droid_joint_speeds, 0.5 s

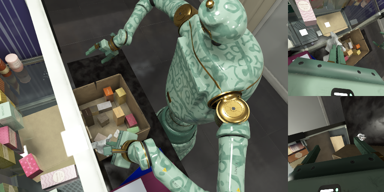R joints 40 72 -64 124 29 -61 -3, 484 -329 242, 76 0 -65, -65 -7 -75, 110. L joints 76 71 -63 124 103 -72 51, 479 235 417, 47 -43 -77, -42 -88 23, 3. Torso joints 364. Base. Camera 487 458 1171, -20 -47 -86, -97 21 11

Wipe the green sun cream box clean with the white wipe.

[0.00, 0.00, 0.00, 0.00, 0.00, 0.00, 0.00, 0.00, -0.25, 0.61, 0.03, -0.32, 1.48, -0.26, -1.19, 0.95, 0.000, 0.000, 0.000, 0.000]
